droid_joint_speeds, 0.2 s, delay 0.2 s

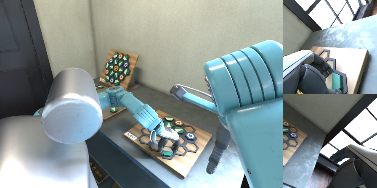R joints 155 59 -64 107 99 -116 50, 482 -297 296, 0 0 -100, 100 0 0, 96, tips 15 -12 123, 21 106 124, 4 106 125. L joints 119 7 -79 105 59 -94 79, 562 -67 38, 0 0 -100, -96 27 0, 39, tips 15 -20 124, 21 -74 125, 4 -74 126. Torso joints 29. Base. Camera 199 -374 550, 51 73 -46, 83 -56 3

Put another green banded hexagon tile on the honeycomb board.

[0.00, 0.00, 0.00, 0.00, 0.00, 0.00, 0.00, 0.00, 0.000, 0.000, 0.000, 0.000, 0.000, 0.000, 0.000, 0.000, 0.000, 0.00, 0.00, 0.00, 0.00, 0.00, 0.00, 0.00, 0.53, 0.000, 0.011, 0.001, 0.000, -0.010, 0.001, 0.000, -0.012, 0.001, 0.000, 0.000, 0.000, 0.00]
